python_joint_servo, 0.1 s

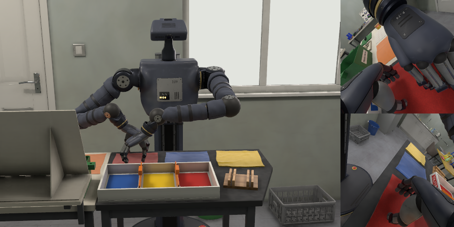R joints -1 52 -13 142 78 -82 -37, 275 -166 32, 0 0 -100, 1 100 0, 56, tips 15 11 124, 21 82 126, 4 82 125, -12 83 122, -27 85 109. L joints 78 7 -96 97 77 -47 1, 390 -168 31, 0 0 -100, 1 100 0, 55, tips 15 -12 124, 21 -82 125, 4 -82 125, -12 -82 121, -28 -85 109. Torso joints 681. Base. Camera 2064 -86 661, -97 4 -25, 5 100 -1
right.servo_j([-0.011, 0.910, -0.235, 2.481, 1.360, -1.432, -0.641])
right.gripper.move(0.056)
right.move_thumb(0.015, 0.011, 0.124)
right.move_index(0.021, 0.082, 0.126)
right.move_middle(0.004, 0.082, 0.125)
right.move_ring(-0.012, 0.083, 0.122)
right.move_little(-0.027, 0.085, 0.109)
left.servo_j([1.366, 0.118, -1.675, 1.687, 1.345, -0.824, 0.011])
left.gripper.move(0.055)
left.move_thumb(0.015, -0.012, 0.124)
left.move_index(0.021, -0.082, 0.125)
left.move_middle(0.004, -0.082, 0.125)
left.move_ring(-0.012, -0.082, 0.121)
left.move_little(-0.028, -0.085, 0.109)
torso.move(0.681)
base.move(0.000, 0.000, 0.000)

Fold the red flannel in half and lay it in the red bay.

right.servo_j([-0.036, 0.907, -0.237, 2.468, 1.348, -1.412, -0.666])
right.move_middle(0.004, 0.083, 0.125)
left.servo_j([1.354, 0.117, -1.682, 1.682, 1.334, -0.816, 0.009])
left.move_middle(0.004, -0.081, 0.125)
